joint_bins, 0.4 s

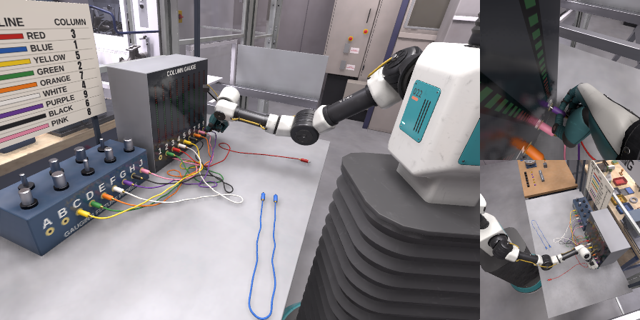R joints 36 27 61 -4 -74 104, 576 -553 38, 51 10 -85, -21 -95 -24, 0, tips 18 35 105, 18 57 108, 6 43 71, -9 40 62, -21 40 56. Torso joints 370. Base. Camera 437 535 515, -1 -88 -48, -100 -3 8

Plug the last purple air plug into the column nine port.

128 128 129 128 127 128 0 128 129 127 128 126 127 128 128 126 128 128 126 128 129 126 128 128 128 128
